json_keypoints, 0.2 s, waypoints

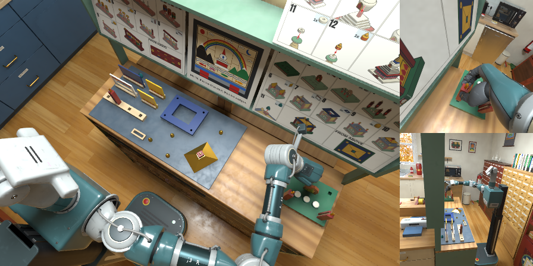R 562 -507 156, 35 1 -94, 6 -100 1, 15, tips 16 31 124, 23 61 125, 6 61 125, -10 43 56, -22 42 51. Base. Camera 183 -367 1027, 30 26 -92, 57 -82 -5
{"arm": {"points": [520.4, -508.5, 268.0, 561.2, -489.8, 155.4, 563.4, -524.4, 155.8], "thumb": [15.6, 31.4, 124.0], "index": [23.3, 61.4, 124.9], "middle": [6.0, 60.8, 125.2], "ring": [-10.1, 43.2, 55.9], "little": [-21.9, 41.8, 50.8]}, "base": [0.0, 0.0, 0.000]}

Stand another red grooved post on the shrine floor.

{"arm": {"points": [520.5, -507.7, 263.6, 561.9, -496.3, 151.1, 563.2, -516.5, 151.4], "thumb": [16.7, 50.3, 117.2], "index": [22.0, 52.5, 122.0], "middle": [5.5, 50.9, 121.1], "ring": [-10.2, 43.5, 55.7], "little": [-21.3, 41.0, 51.4]}}
